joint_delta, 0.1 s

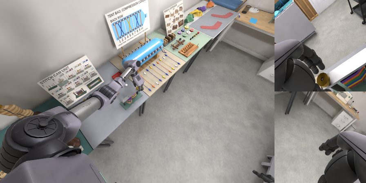R joints -8 58 125 41 -69 32, 455 -425 329, 0 0 -100, 100 0 0, 96, tips 15 -12 123, 26 105 124, 5 106 125, -16 106 122, -40 102 103. L joints 38 20 48 51 -96 -103, 528 364 129, 0 0 -100, 1 100 0, 41, tips 15 -19 125, 23 -74 126, 5 -75 125, -11 -40 64, -27 -38 58. Torso joints 802. Base. Head 45 62. Camera 205 45 916, 33 33 -88, 71 -71 0

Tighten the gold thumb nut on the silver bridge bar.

R499501501500501501500 L475507543517513549500t500500500i500500500m500500500r500500502l500500501 B500500500 E501499
